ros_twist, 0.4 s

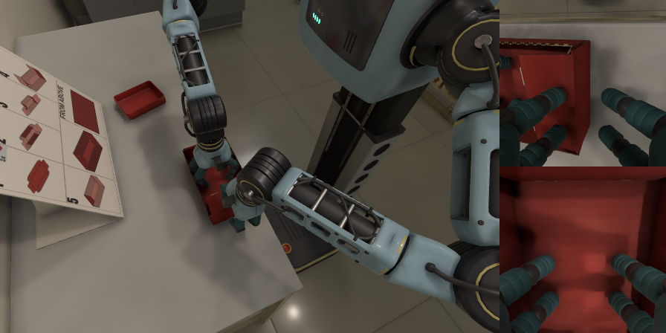R 386 5 17, 0 0 -100, -100 1 0, 46, tips 19 -30 131, 19 31 132, -19 31 132, -19 -30 132. L 383 137 60, 11 -27 -96, 4 96 -26, 29, tips 19 23 131, 19 -22 132, -19 -22 131, -19 22 131. Base. Camera 484 385 633, -26 -49 -83, -90 43 3

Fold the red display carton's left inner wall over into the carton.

right_twist: {linear: {x: 0.000, y: -0.003, z: -0.020}, angular: {x: 0.00, y: 0.00, z: 0.00}}
right_gripper: {position: 0.046}
right_thumb: {thumb_x: 0.000, thumb_y: 0.000, thumb_z: 0.000}
right_index: {index_x: 0.000, index_y: -0.001, index_z: -0.003}
right_middle: {middle_x: 0.000, middle_y: -0.001, middle_z: -0.003}
right_ring: {ring_x: 0.000, ring_y: 0.000, ring_z: 0.000}
left_twist: {linear: {x: 0.008, y: 0.010, z: 0.015}, angular: {x: -0.47, y: 0.28, z: -0.04}}
left_gripper: {position: 0.018}
left_thumb: {thumb_x: 0.000, thumb_y: -0.004, thumb_z: 0.000}
left_index: {index_x: 0.000, index_y: 0.002, index_z: -0.004}
left_middle: {middle_x: 0.000, middle_y: 0.001, middle_z: 0.001}
left_ring: {ring_x: 0.000, ring_y: -0.006, ring_z: 0.001}
cmd_vel: {linear: {x: 0.000, y: 0.000}, angular: {z: 0.000}}
